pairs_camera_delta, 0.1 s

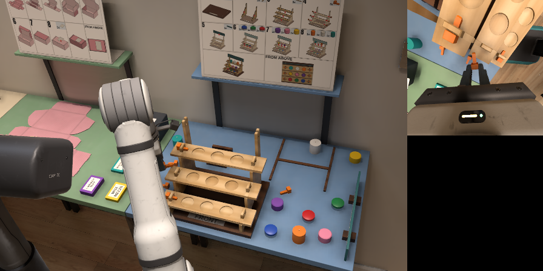R -135 93 1367, 23 71 66, 21 63 -75, 15. Base. Camera 1090, -11 -75 -66

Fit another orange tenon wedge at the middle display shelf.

position x=+3 y=+1 z=+0 rotation rx=+1.5 ry=+10.8 rz=+9.5 grip=-15 | base forward=+0 left=+0 turn_left=+0.0
